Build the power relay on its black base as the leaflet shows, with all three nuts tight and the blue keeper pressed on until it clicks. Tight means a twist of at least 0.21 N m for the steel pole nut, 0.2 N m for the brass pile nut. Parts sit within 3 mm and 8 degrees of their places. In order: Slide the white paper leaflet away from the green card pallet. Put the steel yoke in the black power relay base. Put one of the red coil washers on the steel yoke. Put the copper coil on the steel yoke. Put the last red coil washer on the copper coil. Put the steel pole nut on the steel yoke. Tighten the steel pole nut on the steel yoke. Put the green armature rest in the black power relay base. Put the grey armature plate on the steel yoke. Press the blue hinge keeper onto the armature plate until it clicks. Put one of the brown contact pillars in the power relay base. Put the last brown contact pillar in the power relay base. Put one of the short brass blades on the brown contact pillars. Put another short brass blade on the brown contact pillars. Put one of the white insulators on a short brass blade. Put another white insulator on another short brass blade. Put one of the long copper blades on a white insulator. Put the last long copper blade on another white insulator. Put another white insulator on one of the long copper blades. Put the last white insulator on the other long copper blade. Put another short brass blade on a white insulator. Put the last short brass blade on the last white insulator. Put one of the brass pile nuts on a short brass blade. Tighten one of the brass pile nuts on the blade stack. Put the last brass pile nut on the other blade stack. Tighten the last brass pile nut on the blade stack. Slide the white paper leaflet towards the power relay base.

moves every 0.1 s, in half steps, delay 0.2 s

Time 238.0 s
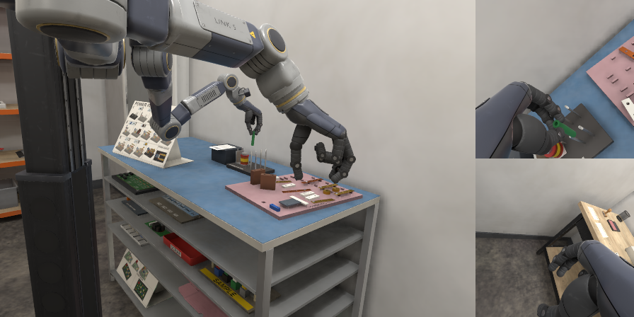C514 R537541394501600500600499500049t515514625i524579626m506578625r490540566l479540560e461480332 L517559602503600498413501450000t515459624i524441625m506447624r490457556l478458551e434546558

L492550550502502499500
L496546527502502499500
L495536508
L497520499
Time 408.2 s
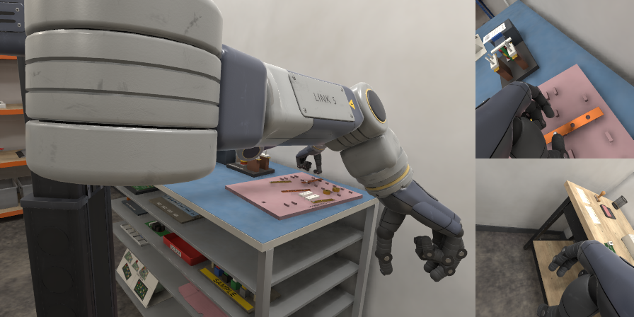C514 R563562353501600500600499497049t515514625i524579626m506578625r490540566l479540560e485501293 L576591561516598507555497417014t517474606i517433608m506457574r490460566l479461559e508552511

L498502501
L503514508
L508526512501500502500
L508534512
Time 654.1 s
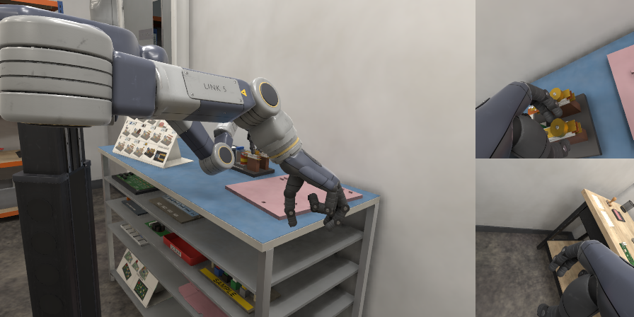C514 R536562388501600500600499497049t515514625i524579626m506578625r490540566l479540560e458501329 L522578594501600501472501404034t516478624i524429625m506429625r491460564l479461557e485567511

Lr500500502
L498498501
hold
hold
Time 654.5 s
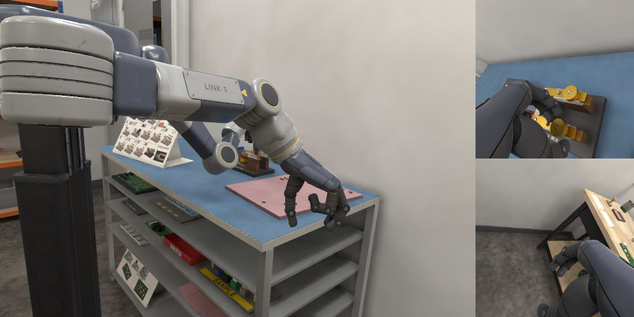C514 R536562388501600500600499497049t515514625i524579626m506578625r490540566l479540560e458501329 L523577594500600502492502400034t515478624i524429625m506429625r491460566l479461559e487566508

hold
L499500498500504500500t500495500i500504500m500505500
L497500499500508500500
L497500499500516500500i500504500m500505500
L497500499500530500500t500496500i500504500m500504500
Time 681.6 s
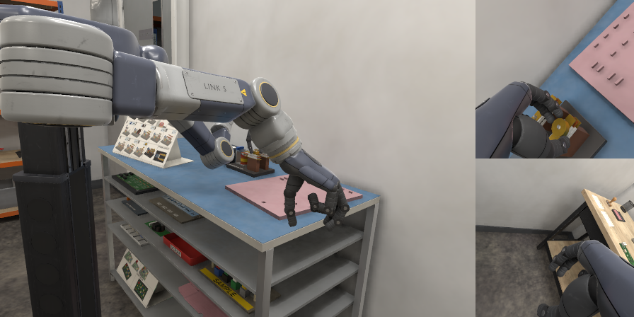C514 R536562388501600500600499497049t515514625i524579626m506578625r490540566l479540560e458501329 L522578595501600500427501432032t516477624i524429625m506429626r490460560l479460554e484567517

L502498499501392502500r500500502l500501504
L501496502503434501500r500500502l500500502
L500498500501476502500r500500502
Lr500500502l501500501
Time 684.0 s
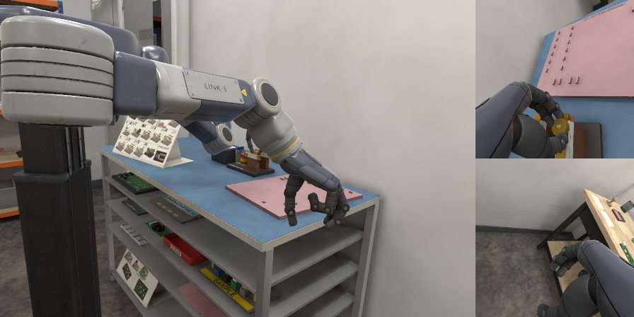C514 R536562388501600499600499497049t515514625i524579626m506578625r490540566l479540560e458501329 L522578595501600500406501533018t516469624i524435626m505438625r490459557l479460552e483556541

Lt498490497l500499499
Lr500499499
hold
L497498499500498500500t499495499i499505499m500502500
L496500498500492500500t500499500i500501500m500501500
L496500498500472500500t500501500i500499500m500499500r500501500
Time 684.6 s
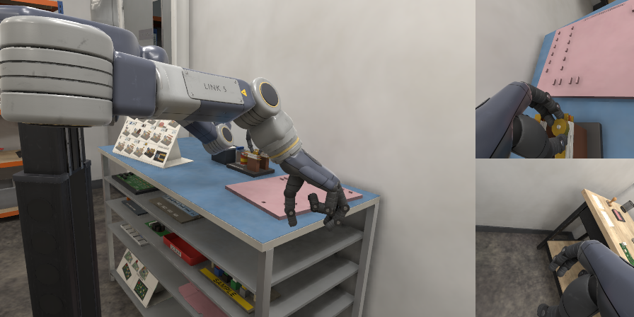C514 R536562388501600500600499497049t515514625i524579626m506578625r490540566l479540560e458501329 L522578595501600500405501532019t515470624i525435626m506437625r490457556l478458551e483556541

L498500497500436500500t500503500i500497500m500497500
L498500497500410500500t500504500i500496500m500496500
L498500497500400500500t500507500i500494500m500493500r500501502l500501501
L499498498500400500500t500505500i499496499r500501504l501503503e503530418
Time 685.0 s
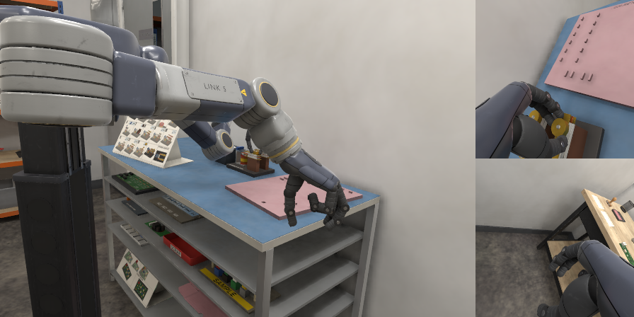C514 R535562388501600499600499497049t515514625i524579626m506578625r490540566l479540560e458501329 L522578595501600500401501489024t514473624i525432626m506434625r490458556l478458551e484563530

L499498498500400500500r500501507l500501504
L499498498501400502500l500501503
L500500500501400502500l501501506
L500498500503418501500r500500502
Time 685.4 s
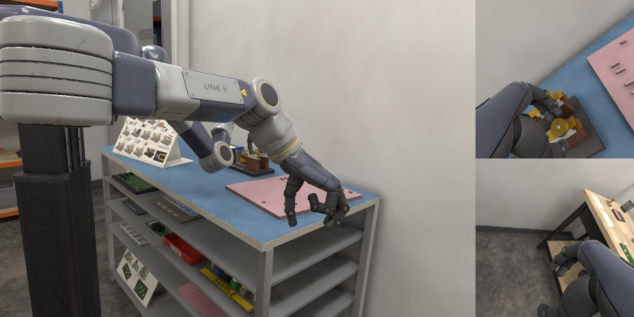C514 R536562388501600500600499497049t515514625i524579626m506578625r490540566l479540560e458501329 L522578595501600501437501423034t514477624i524428625m506429625r490460562l478460554e484568515

L502498499503458501500t501500500r500500502
L500498500r500500502
Lr500500502
hold
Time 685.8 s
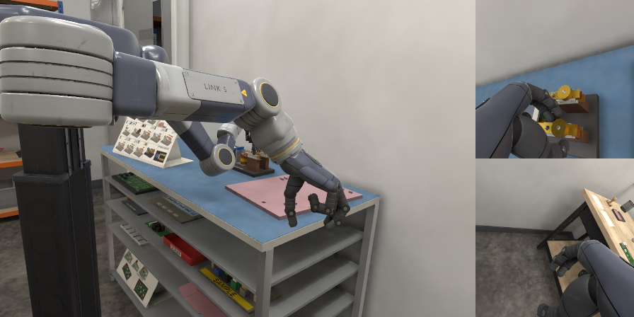C514 R536562388501600500600499497049t515514625i524579626m506578625r490540566l479540560e458501329 L522578595501600502470502405034t515478624i524428625m506429625r490460565l479461559e485568510

hold
L499500498500502500500t500497500i500502500m500504500
L499502498499502498500t500496500i500504500m500505500
L499502498499502498500t500496500m500505500
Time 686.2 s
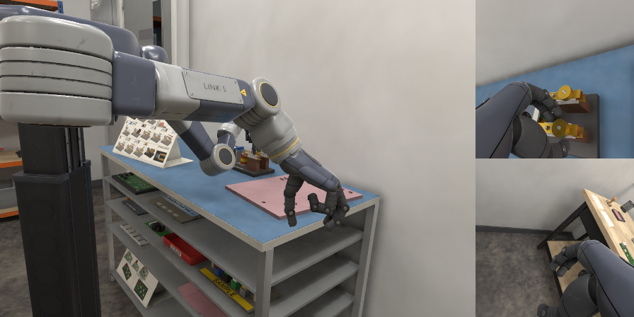C514 R536562388501600500600499497049t515514625i524579626m506578625r490540566l479540560e458501329 L522578595500600502469502405033t515477624i524429625m506429625r490460566l479461559e485568510

L497500499500504500500t500496500i500504500m500505500
Lt500497500i500504500m500505500
L497500499500502500500t500497500i500504500m500503500
L499500498498504501500t500497500i500504500m500500499
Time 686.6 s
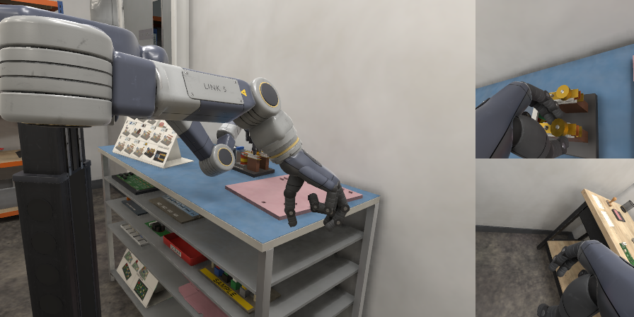C514 R536562388501600500600499497049t515514625i524579626m506578625r490540566l479540560e458501329 L522578595501600502467502406023t515472624i524434625m506435626r490460566l479461559e485568510

Lt500499500i500499500
L497500499500502500500t500490497i499505498m500507497r500500499l500499499
Lt502480494i498510497m500513496r500500497l500500498
L497498499500502500500t502480494i498511497l501500497
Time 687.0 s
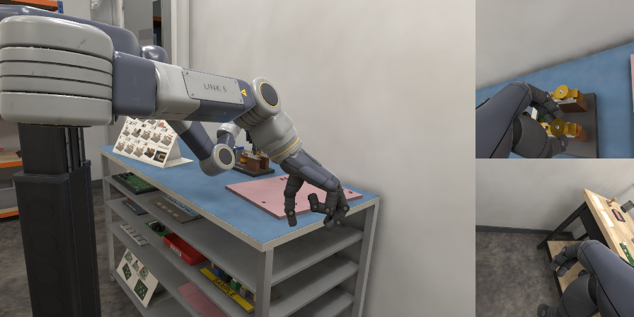C514 R536562388501600500600499497049t515514625i524579626m506578625r490540566l479540560e458501329 L523578595500600501465501406021t515470624i524434625m506434625r490460566l479461559e485568510

Lt501481494m499512496r500500497l501500497
Lr500500497
Lr500500497l500500498
Lr500500497l500500498
hold
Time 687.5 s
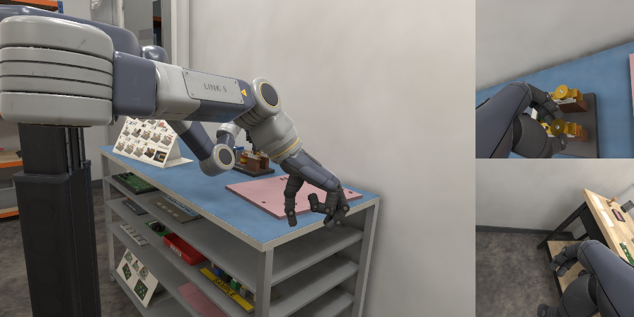C514 R536562388501600500600499497049t515514625i524579626m506578625r490540566l479540560e458501329 L522578595500600501464501407018t516469624i523436625m505437625r490460561l479461555e485568510

Lr500499497l500499498
L497496499
hold
Lr499499498l500499498
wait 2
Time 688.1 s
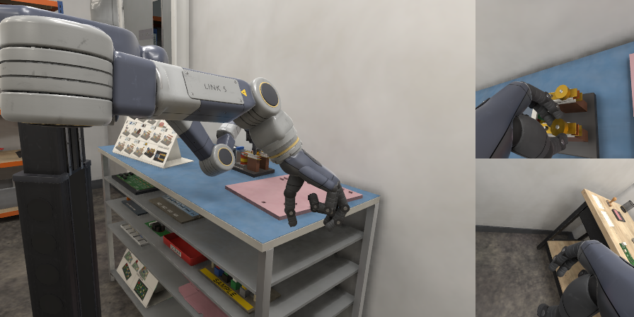C514 R536562388501600500600499497049t515514625i524579626m506578625r490540566l479540560e458501329 L522578595500600501465501407018t516469624i523436625m505437625r490459556l478459551e485568510

L497496499501512497500r500498499l500499499
L497496499501526497500
L497498499500530500500
L497498499500530500500t499479492i499512496
L497496499500530500500t498476491i499513496m501512495
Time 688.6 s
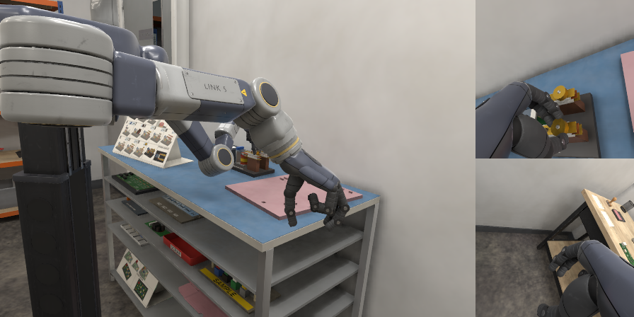C514 R535562388501600500600499497049t515514625i524579626m506578625r490540566l479540560e458501329 L522578595501600501448502414017t518469624i523435625m505438625r490457556l478458550e484568512

L497498499500530500500t497473489i498515495m501513494
L500498500500530500500e506494513
L499496498500528500500t496473488
L497496499500516500500t495473488
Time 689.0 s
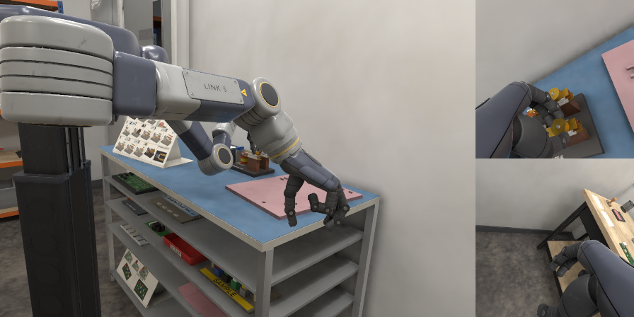C514 R536562388501600500600499497049t515514625i524579626m506578625r490540566l479540560e458501329 L522578595501600501432501426017t519469624i524436625m506438625r490457556l478458550e484568515

hold
hold
hold
Lt494473488i498513495
L497498499499508498500
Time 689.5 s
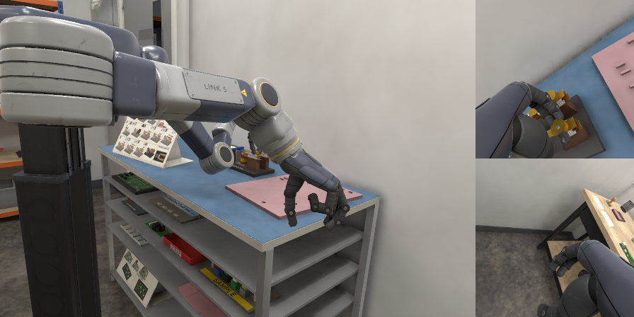C514 R536562388501600500600499497049t515514625i524579626m506578625r490540566l479540560e458501329 L522578595501600501428501431017t519469624i523437625m506438625r490457556l478458550e484568516

L496498501499520498500
L496496501500528500500t493473488
L496496501500532500500
L496496501500526500500
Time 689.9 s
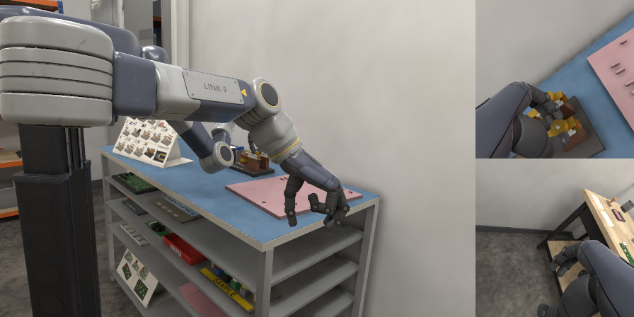C514 R536562388501600500600499497049t515514625i524579626m506578625r490540566l479540560e458501329 L522578595501600501418502443017t519469624i523436625m506437625r490457556l478458550e484567518

Lt492473489
hold
hold
L496496501500508500500t491473488
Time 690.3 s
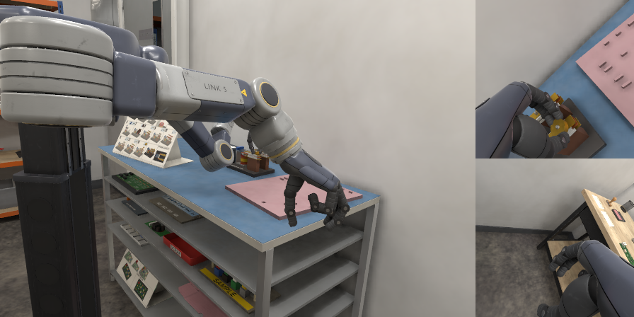C514 R536562388501600500600499497049t515514625i524579626m506578625r490540566l479540560e458501329 L522578595501600501414502450017t519469624i523436625m506437625r490457556l478458550e484567521

L496496501500514500500
L496496501500518500500
L496496501500518500500t490473488
L497496502500518500500
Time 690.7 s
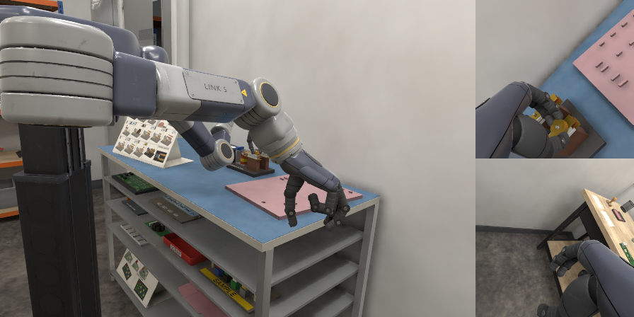C514 R536562388501600500600499497049t515514625i524579626m506578625r490540566l479540560e458501329 L522578595501600501409502459017t518469624i523436625m506437625r490457556l478458550e484566522

L496496501500516500500
L496496501500510500500
hold
hold
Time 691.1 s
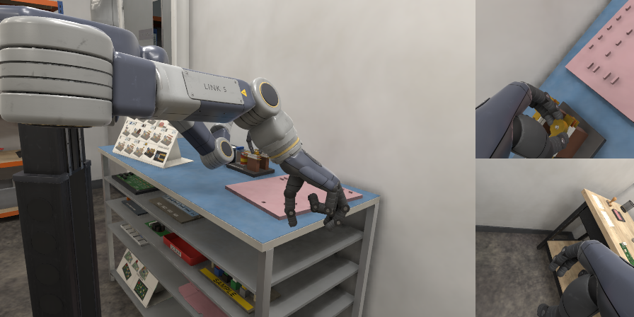C514 R536562388501600500600499497049t515514625i524579626m506578625r490540566l479540560e458501329 L522578595501600500406501466017t518469624i523436625m506437625r490457556l478458550e484565525

Lt494486495i500507498m500507497
Lt500501500i500501500m500501500
Lt500502500i500498500m500499500
L497496502t499503500i499497500m500497500
Lt499503500i499497500m500496500
L497498499t499507500i500493500m500493500r500501502l500501501
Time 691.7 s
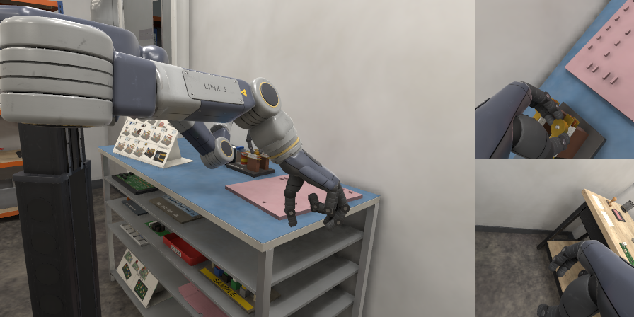C514 R536562388501600500600499497049t515514625i524579626m506578625r490540566l479540560e458501329 L522578595501600501406502467022t518471624i523434625m507435626r490457556l478458550e484565525

Lt498506500r500504503l501502505
Li501496500r500501505l500501504
R499498503 L499496498i501500500r500501504l501502504
R504498524507502503500 L497482499r500500507l500501504
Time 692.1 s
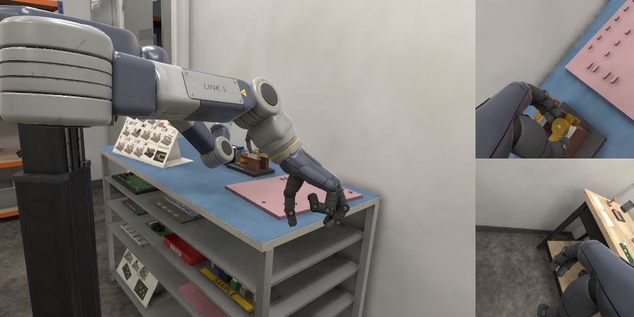C514 R536562388501600500600499497049t515514625i524579626m506578625r490540566l479540560e458501329 L522578595501600501406501467034t517477624i523427625m507428626r490459558l478460553e484565525

R508496548513504505500 L496466501r500501505l501501504
R511498570520504508500e552512523 L492452498500490500500r500500504l500500503
R517498585527506511500e562518531 L482446495500478500500
R521498592532508515500e563528532 L466454489500470500500r500500501l500500501
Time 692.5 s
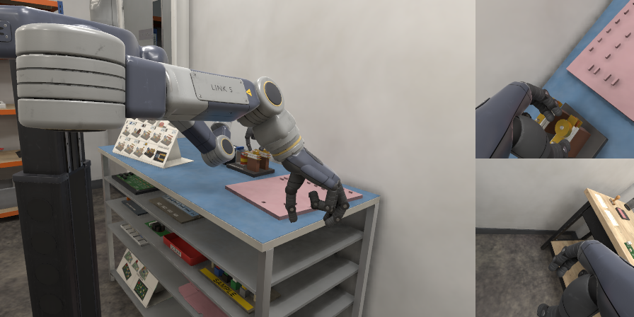C514 R537562396498600507600503495049t515514625i524579626m506578625r490540566l479540560e465503331 L522572595501600501406501466035t516478624i524428625m507428626r490460565l479461558e486563527

R521500592534508515500e561536536 L456468484498466501500
R520500593537508516500e552540535 L451482485498464501500e500510478
R518502594538508517500e549540537 L452488486500464500500
R521500595540510516500e543548539 L452490486498464501500e498516482
